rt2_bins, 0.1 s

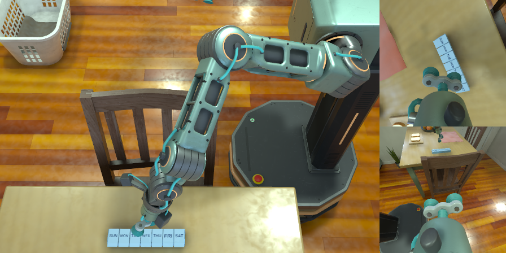R 430 -101 249, 20 80 -57, 97 -8 23, 40. L 576 585 118, 32 19 -93, -61 -71 -35, 40. Camera 458 958 1131, 0 -55 -83, -100 -1 0

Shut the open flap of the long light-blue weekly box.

0 128 128 128 128 128 128 0 125 127 134 128 128 128 0
